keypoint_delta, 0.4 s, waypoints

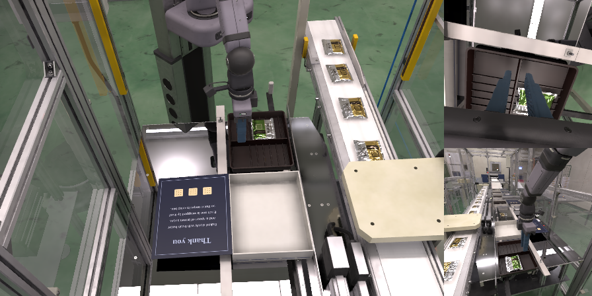R 20 865 775, 0 100 0, -6 0 100, 26. Camera 1671, -3 77 64, 100 4 0

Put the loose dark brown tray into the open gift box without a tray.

R499504500497500500501500500
